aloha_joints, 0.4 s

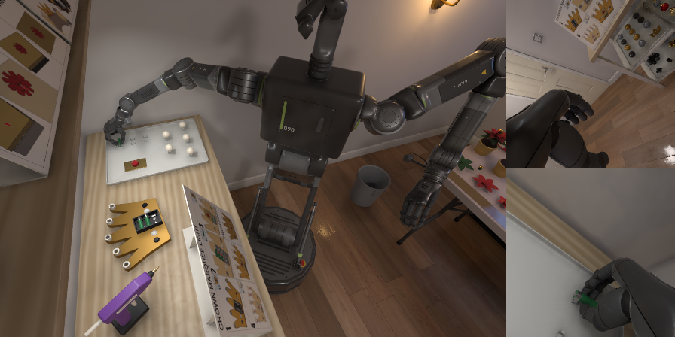R joints 119 120 -139 53 110 -26 -25, 67 -835 22, 1 -1 -100, 64 -77 2, 10, tips 15 34 124, 24 58 125, 7 59 125, -10 40 58, -21 40 52. L joints 41 137 -115 138 58 25 -31, 113 433 163, 36 27 -89, -77 63 -11, 60, tips 15 -9 124, 21 -84 125, 4 -84 125, -12 -85 122, -27 -84 111. Torso joints 380. Base. Camera 720 31 896, -63 -18 -75, -33 94 5
[0.710, 2.398, -2.004, 2.417, 1.007, 0.438, -0.541, 0.63, 0.015, -0.009, 0.124, 0.021, -0.084, 0.125, 0.004, -0.084, 0.125, -0.012, -0.085, 0.122, -0.027, -0.084, 0.111, 2.071, 2.102, -2.424, 0.918, 1.918, -0.462, -0.433, 0.10, 0.015, 0.034, 0.124, 0.024, 0.058, 0.125, 0.007, 0.059, 0.125, -0.010, 0.040, 0.058, -0.021, 0.040, 0.052, 0.380, 0.000, 0.000, 0.000]

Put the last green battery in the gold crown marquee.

[0.710, 2.398, -2.003, 2.416, 1.008, 0.437, -0.541, 0.63, 0.015, -0.009, 0.124, 0.021, -0.084, 0.126, 0.004, -0.084, 0.125, -0.012, -0.086, 0.122, -0.028, -0.087, 0.109, 1.792, 2.137, -2.151, 1.151, 1.878, -0.526, -0.383, 0.00, 0.016, 0.045, 0.121, 0.023, 0.052, 0.123, 0.006, 0.054, 0.123, -0.011, 0.042, 0.057, -0.021, 0.041, 0.052, 0.380, 0.000, 0.000, 0.000]
